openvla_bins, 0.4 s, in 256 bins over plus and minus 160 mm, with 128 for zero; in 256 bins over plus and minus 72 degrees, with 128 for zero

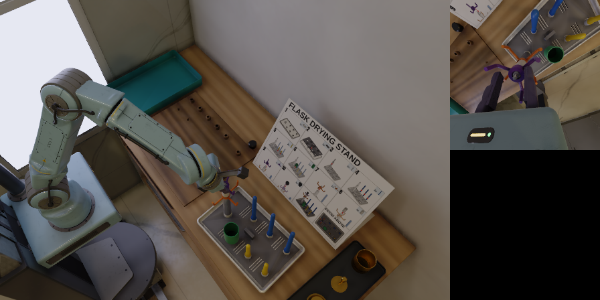R 0 112 1006, 42 40 82, 22 83 -52, 38. Base. Camera 1145, -5 -54 -84

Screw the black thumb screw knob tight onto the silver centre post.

121 122 111 128 128 127 135 128 128 128
